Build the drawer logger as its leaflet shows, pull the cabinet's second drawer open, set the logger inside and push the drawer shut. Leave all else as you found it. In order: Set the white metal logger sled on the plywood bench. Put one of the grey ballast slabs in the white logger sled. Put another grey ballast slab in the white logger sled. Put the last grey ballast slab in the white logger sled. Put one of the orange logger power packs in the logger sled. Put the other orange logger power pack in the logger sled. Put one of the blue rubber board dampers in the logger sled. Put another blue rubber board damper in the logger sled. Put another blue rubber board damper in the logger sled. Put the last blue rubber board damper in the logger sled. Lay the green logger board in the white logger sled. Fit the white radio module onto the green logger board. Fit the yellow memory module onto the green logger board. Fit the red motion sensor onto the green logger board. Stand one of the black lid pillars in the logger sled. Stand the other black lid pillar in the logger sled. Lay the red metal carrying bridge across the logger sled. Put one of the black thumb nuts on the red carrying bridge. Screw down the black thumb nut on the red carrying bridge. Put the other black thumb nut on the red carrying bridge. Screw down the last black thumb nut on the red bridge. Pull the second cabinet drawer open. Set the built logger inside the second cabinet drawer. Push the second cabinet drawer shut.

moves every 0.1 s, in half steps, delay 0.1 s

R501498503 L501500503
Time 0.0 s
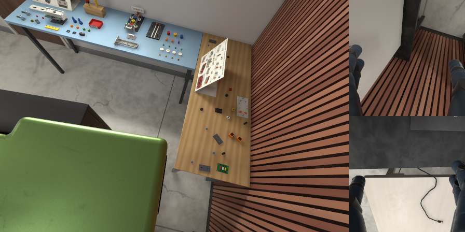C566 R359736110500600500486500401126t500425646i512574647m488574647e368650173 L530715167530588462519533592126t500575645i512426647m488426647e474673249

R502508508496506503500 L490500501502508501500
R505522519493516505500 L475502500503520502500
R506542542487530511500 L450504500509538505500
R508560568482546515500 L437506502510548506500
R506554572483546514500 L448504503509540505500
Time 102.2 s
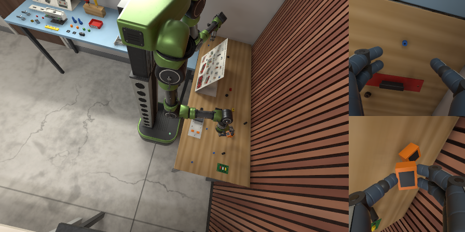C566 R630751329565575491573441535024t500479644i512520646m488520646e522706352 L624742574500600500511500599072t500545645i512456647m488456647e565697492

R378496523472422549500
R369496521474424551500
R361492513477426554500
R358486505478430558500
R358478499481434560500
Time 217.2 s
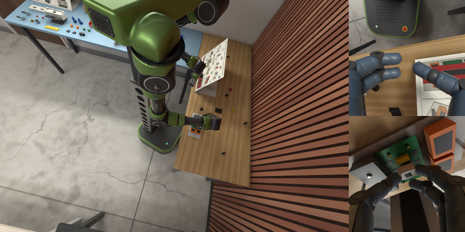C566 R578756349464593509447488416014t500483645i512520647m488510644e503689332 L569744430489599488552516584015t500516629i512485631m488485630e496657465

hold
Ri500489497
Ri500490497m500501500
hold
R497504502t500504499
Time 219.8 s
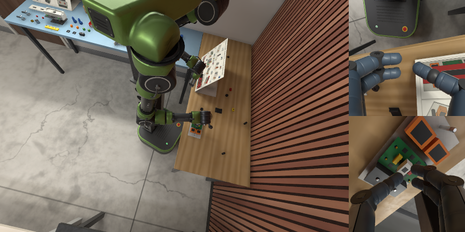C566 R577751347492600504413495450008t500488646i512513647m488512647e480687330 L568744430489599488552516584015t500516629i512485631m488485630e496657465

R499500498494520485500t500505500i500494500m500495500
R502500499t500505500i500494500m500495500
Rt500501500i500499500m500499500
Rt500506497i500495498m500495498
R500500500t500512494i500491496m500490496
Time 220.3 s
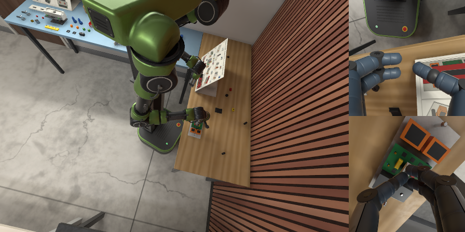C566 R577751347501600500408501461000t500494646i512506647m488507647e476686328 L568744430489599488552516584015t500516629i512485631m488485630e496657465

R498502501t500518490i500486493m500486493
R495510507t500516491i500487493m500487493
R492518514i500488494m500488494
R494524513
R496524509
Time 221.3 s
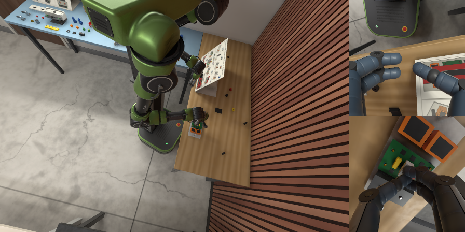C566 R576756349501600500408501461000t500503640i512499642m488501644e476686328 L568744430490599488552516584015t500516629i512485631m488485630e497657465

R499518498
hold
hold
Rt500505497i500497499
Rt500503498
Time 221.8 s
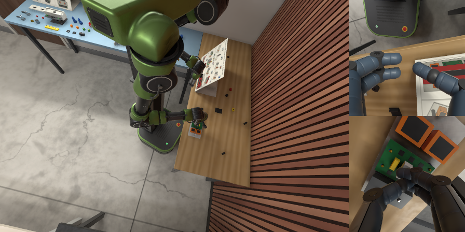C566 R576757349501600500408501461000t500508638i512493639m488498643e476686327 L568744430490599488552516584015t500516629i512485631m488485630e496657465

hold
hold
R504496500
R504482500i500500502m500494498
R504466500t500494502i500508504m500503500
R507452500t500479506i500520506m500518503
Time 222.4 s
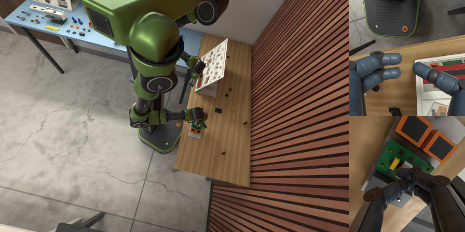C566 R576755349501600500408500461000t500508638i512494641m488498643e476686327 L568744430489599488552516584015t500516629i512485631m488485630e496658465

R504448500t500467508i500527506m500526504
R502454499t500469507i500532506m500525505
R499468498 L500500500
Rt500475505m500521504
R500494500i500509501
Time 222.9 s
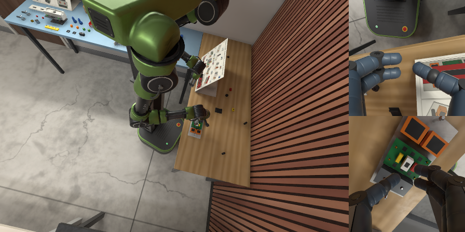C566 R577748349501600500408501461026t500479644i512523646m488520646e475686327 L568744430489599488552516584015t500516629i512485631m488485630e496657465

hold
hold
Rm500501500
Lt500502503i500498502m500498502
Lt500515512i500486511m500486511
Lt500536519i500464518m500464518
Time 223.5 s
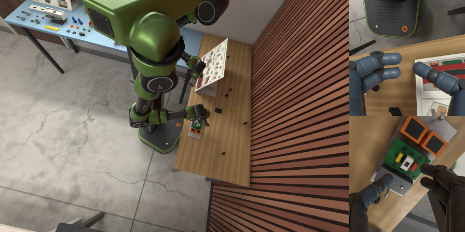C566 R577747349501600500408501461040t500471645i512528646m488528647e475686327 L568744430489599488552516584022t500520633i512481635m488481634e496657465

Lt500549514i500452514m500452514
Lt500542504i500457504m500457504
Li500475498m500475498
Lt500511498i500488498m500488498
Lt500505499i500495499
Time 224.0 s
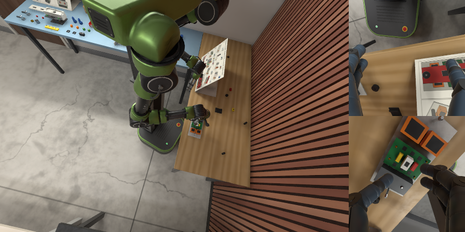C566 R577747349501600500408501461040t500471645i512528646m488528647e475686327 L568744430489599488552516584126t500573646i512428647m488428647e496657465

hold
R506498490t500505500i500495500m500495500 L497498490498504504500t500491500i500509500m500510500
R518494475 L491496473494508513500t500488500i500512500m500512500
R538488450i500495500m500495500 L484492445488518523500i500511499m500511499
R562484424i500498500 L477484414484528535500t500490499i500510499m500510499
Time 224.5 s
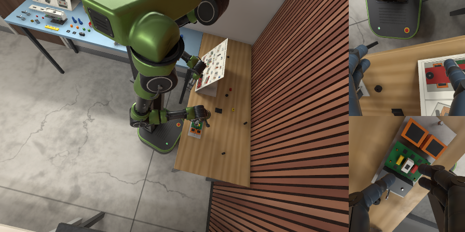C566 R579746346501600500408501461031t500475645i512523646m488524647e477686329 L567743426484598486555521581110t500564646i512438647m488438647e500659467

R583480400t500507498i500495498m500494498 L482474386480538542500t500490500i500511500m500511500
R599476384t500502500i500498500m500498500 L495462369480546542500t500489500i500512500m500512500
R606474376498498501500t500505499i500495499m500495499 L521456362482544533500t500489500i500512500m500512500
R608472372t500498501i500502501m500502501 L549456367487538521500t500489500i500512500m500512500
R605472371i500502501 L580462379491526508500t500489500i500512500m500512500
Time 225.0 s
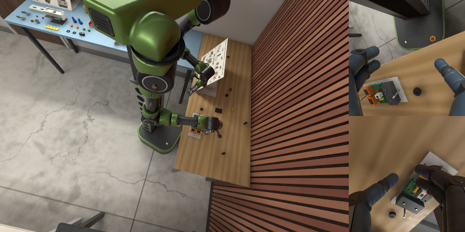C566 R598742324500600500408500461023t500480645i512519646m488519646e497689332 L568737402457589483567544561077t500548646i512454647m488455647e523675465

R606474373 L606468396495514496500t500489500i500512500m500512500
R602474378 L627478416501502486500t500489500i500512500m500512500
R596476386 L642488433505492481500t500488500i500512500m500512500
R581478401500498500500 L648498453508484479500t500488500i500505500m500505500
R564482423 L651508469512478477500t500494500i500505500m500505500
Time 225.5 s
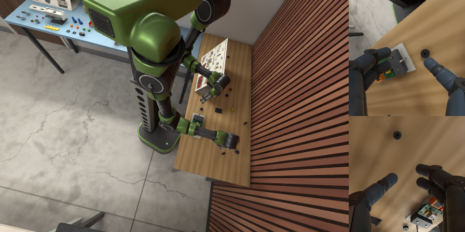C566 R618738300500600500408500460027t500477645i512522647m488522647e522687324 L593733385463592485571538559043t500531646i512471647m488471647e540687443

R541488448 L650522484517474478500t500498499i500502500m500501500
R522492473 L647536493521470481500t500496498i500505499m500505499
L644550497523468484500t500498500i500502500m500502500
L641562499524468490500t500497500i500502500m500502500
L643566499525468495500t500495499i500503499m500503499
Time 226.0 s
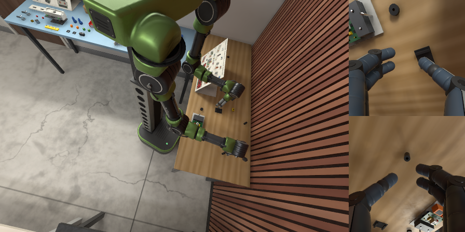C566 R624736294500600500409500460027t500477645i512522647m488522647e528684320 L623740383476597492561522576035t500526645i512474647m488475646e557689426

L645564503526468501500t500501500i500501500m500500501
L646550507523472503500t500502500i500499500m500499500
L638530514521476504500t500503501
L615516518516482504500
L583512519511486503500
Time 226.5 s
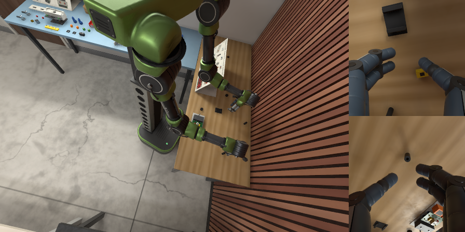C566 R624736293500600500408500460027t500477645i512522647m488522647e528684320 L649750384474597501546511588035t500527645i512475646m488475646e579686413

L549512513
L523508507
hold
hold
hold
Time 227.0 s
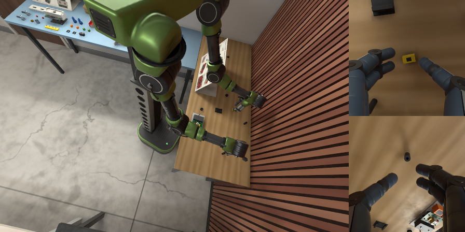C566 R624736294500600500409500460027t500477645i512522647m488522647e528685320 L658752386473596503541509591036t500527646i512474646m488474646e591681408

hold
L501516502502500499500
L501532502
L501542502
L499540503
L499538503
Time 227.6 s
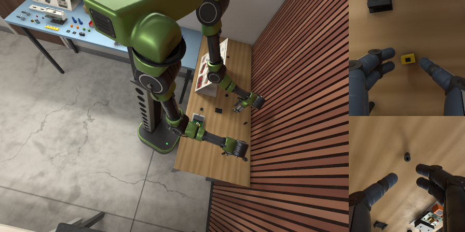C566 R624736294500600500408500460027t500477645i512522647m488522647e528685320 L659757386473596504541508591036t500527646i512474646m488474646e593680407

L498534501
L498522501
hold
hold
L497500499t500496500i500504500m500504500
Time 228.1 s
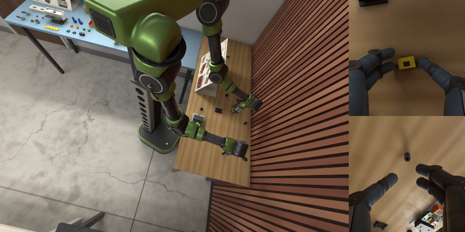C566 R624736294500600500408500460027t500477645i512522647m488522647e528685320 L659762386473596504541508591036t500527646i512474646m488474646e594679407

Lt500492500i500507500m500507500
Lt500495498i500504499m500503499
L498498501t500497500i500502500m500502500
Lt500496500i500504500m500504500
Lt500497501m500503501
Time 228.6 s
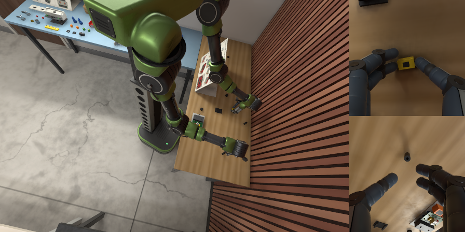C566 R624736294500600500408500460027t500477645i512522647m488522647e528685320 L659762386473596504541508591025t500521645i512479646m488479646e594679407

Lt500496500i500504500m500504500
Lt500496499m500503499
Lt500490496i500506498m500508497
Lt500484493i500510496m500514495
Lt500486494m500513495
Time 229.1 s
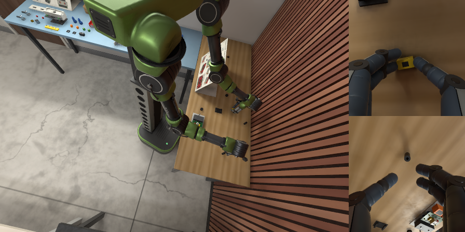C566 R624736294500600500408500460027t500477645i512522647m488522647e528685320 L659762386473596504541508591017t500517645i512486645m488480647e594679407

Li500506498m500516495
Lt500490496m500517494
Li500501500m500518494
Lt500491497
Li500499500m500517494
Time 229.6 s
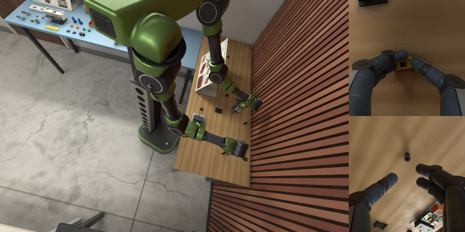C566 R624736294500600500408500460027t500477645i512522647m488522647e528685320 L659762386473596504541508591011t500514643i512493643m488478647e594679407

Lt500492497
L498492501i500499501m500516495
L498482501i500499501
L498470501t500492498
L498462501
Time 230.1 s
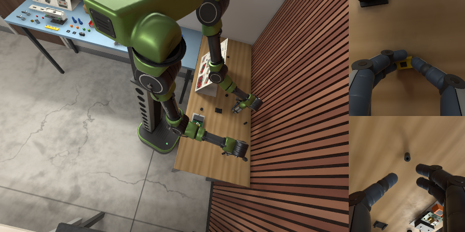C566 R624736294500600500408500460027t500477645i512522647m488522647e528685320 L659760386473596504541508591013t500515644i512492643m488479647e593680407

L498464501
L498474501t500493497i500499500m500513496
Li500498500m500512496
Lt500495498i500497501m500511497
Lm500513496
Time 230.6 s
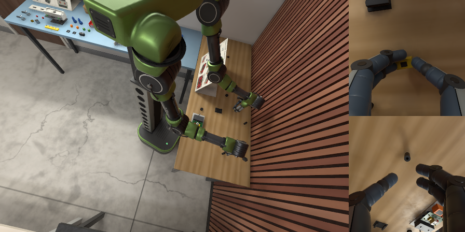C566 R624736294500600500408500460027t500477645i512522647m488522647e528685320 L659756386473596504541508591014t500515644i512490644m488479647e592680408

Lt500493498i500500501m500514495
L498500497i500501499m500515495
L498500480496494493500t500492497i500502499
L497502460488484484500
L497502432478472471500
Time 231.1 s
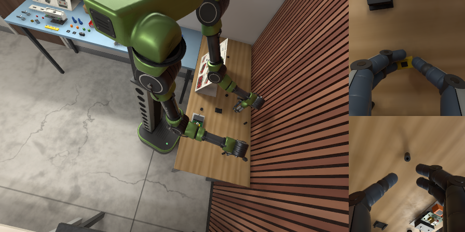C566 R624736294500600500408500460027t500477645i512522647m488522647e528685320 L659756385475597503540508591014t500516645i512491643m488480647e592680408

L496500410470460460500
L495494392461450453500
L491488385456442452500
L484480386450438455500
L479478392449434460500
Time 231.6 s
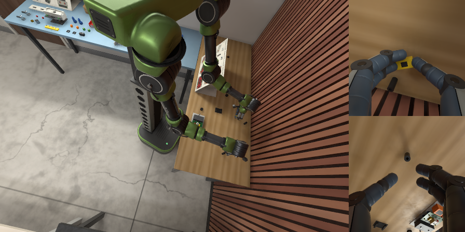C566 R624736294500600500408500460027t500477645i512522647m488522647e528685320 L659755362510596474512524596013t500516644i512491643m488480647e581684409

L470476402448432466500
L465476412446430471500
L458474425446428479500
L455472436444426484500
L452472449446426490500
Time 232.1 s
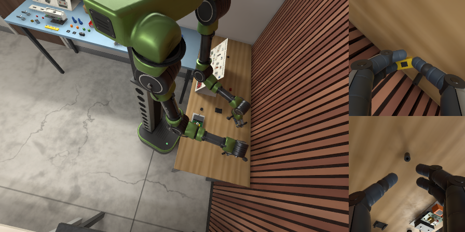C566 R624736294500600500408500460027t500477645i512522647m488522647e528684320 L654750345543580457479555581013t500516644i512491643m488480647e572687413

L446470460446424495500
L439472471445424502500
L433472481447424508500t500493498
L427476490448424514500
L422480497451424519500
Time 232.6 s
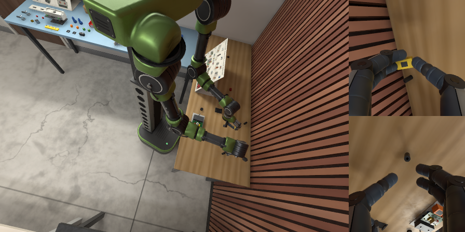C566 R624736294500600500408500460027t500477645i512522647m488522647e528684320 L642744338568563462445578530014t500516645i512491643m488480647e560689422

L413486502452426526500
L406490509454426532500
L400496515457426537500t500493498i500499501m500513496
L396500517460428542500
L387506517465430546500
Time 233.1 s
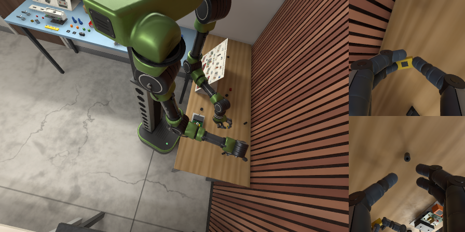C566 R624736294500600500408500460027t500477645i512522647m488522647e528684320 L623742339570568479429565473014t500517645i512490644m488480647e554689431

L378512518467430550500t500493498m500512496
L370520520470432555500t500494498i500499500m500511496
L367522522472434558500
L367520522477440560500t500495498
L374514523481446558500i500499500
